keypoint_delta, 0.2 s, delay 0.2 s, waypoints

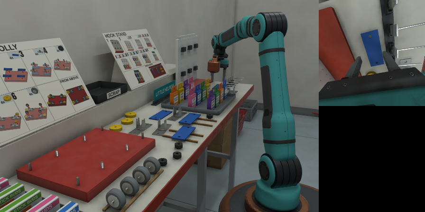R 359 392 1801, 0 100 0, 90 1 -45, 61. Base. Camera 447, -1 30 95, 100 2 0

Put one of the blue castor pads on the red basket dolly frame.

R506538498499500499500499500
